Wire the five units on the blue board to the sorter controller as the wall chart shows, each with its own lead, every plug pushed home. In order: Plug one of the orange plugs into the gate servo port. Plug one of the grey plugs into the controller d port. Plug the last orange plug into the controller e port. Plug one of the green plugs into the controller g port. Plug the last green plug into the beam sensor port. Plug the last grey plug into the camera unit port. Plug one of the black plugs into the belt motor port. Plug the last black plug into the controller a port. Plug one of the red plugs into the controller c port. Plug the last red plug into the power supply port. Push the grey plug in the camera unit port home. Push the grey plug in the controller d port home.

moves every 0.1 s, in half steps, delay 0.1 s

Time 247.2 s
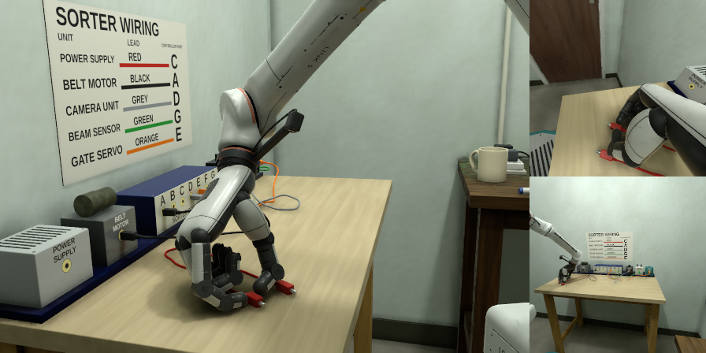C512 R490576408538589474423514437003t524548654i526583656m509562605r486557594l469556585e556454402

Rt500503500i500496501
Rt500502499i500498499
Rt501509495i502491495m500500497r500501497l501500497
R504500499t502516491i503484490m500499495r500500496l501501496
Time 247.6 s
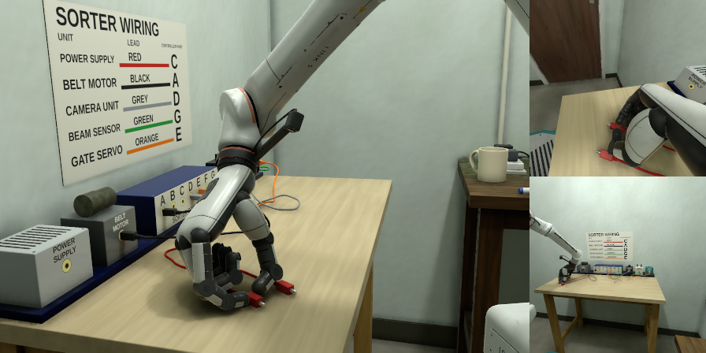C512 R490576408538589474423514437000t524550654i526581656m509562605r486557594l469556585e556454402

R504484499t503518491i504482489r500500496
R504466501t502517493i503483491m500500495r500500496l501501496
R511444511500504500500t502512495i503486493m500500495r500500496
R519428526501512502500t501508497i502490495m500500496r500501496l501501497
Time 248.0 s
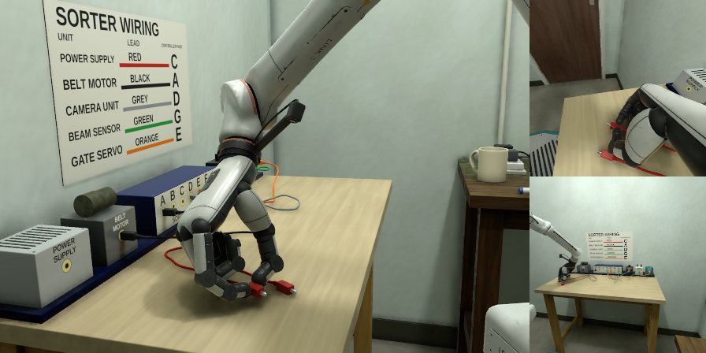C512 R490571408538589474423515438000t525552653i526580656m510561598r486557588l470557579e557453401

R522422544505530503500m500500496r500501496l500501497
R519428557509546502500t501510496i502488494m500500496r500501496l500501497
R512440561515552500500t502512495i503486492m500500496r499501496l500501497
R506452562522552496500t501514494i503484491m500501497r499501497l500501497
